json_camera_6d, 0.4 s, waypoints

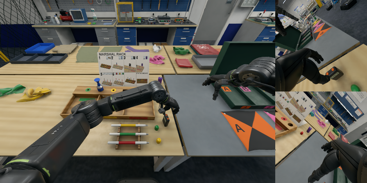R 356 -5 500, 0 70 71, 0 -71 70, 81, tips 13 -10 103, 18 89 104, 3 90 105, -11 90 102, -24 88 86. L 178 119 565, 0 71 71, -99 11 -11, 46, tips 12 -10 104, 20 -68 105, 5 -69 105, -8 -33 55, -18 -33 50. Base. Head 0 45. Camera 614, 0 -71 -71
{"right": {"position": [0.356, -0.005, 0.500], "rotation": [-1.000, 0.002, -0.002, -0.002, -0.711, 0.703], "gripper": 0.081, "thumb": [0.013, -0.010, 0.103], "index": [0.018, 0.089, 0.104], "middle": [0.003, 0.090, 0.105], "ring": [-0.011, 0.090, 0.102], "little": [-0.024, 0.088, 0.086]}, "left": {"position": [0.178, 0.119, 0.565], "rotation": [0.153, 0.701, -0.697, -0.988, 0.107, -0.109], "gripper": 0.046, "thumb": [0.012, -0.010, 0.104], "index": [0.020, -0.068, 0.105], "middle": [0.005, -0.069, 0.105], "ring": [-0.008, -0.033, 0.055], "little": [-0.018, -0.033, 0.050]}, "base": [0.000, 0.000, 0.000], "head": [-0.001, 0.786]}

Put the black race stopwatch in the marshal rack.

{"right": {"position": [0.355, -0.005, 0.500], "rotation": [-1.000, 0.002, 0.001, -0.001, -0.709, 0.706], "gripper": 0.081, "thumb": [0.013, -0.010, 0.103], "index": [0.018, 0.089, 0.104], "middle": [0.003, 0.089, 0.105], "ring": [-0.011, 0.090, 0.102], "little": [-0.024, 0.088, 0.086]}, "left": {"position": [0.178, 0.136, 0.582], "rotation": [0.143, 0.706, -0.694, -0.990, 0.103, -0.099], "gripper": 0.046, "thumb": [0.012, -0.010, 0.104], "index": [0.020, -0.069, 0.105], "middle": [0.005, -0.069, 0.105], "ring": [-0.008, -0.034, 0.055], "little": [-0.018, -0.032, 0.050]}, "base": [0.000, 0.000, 0.000], "head": [0.000, 0.785]}
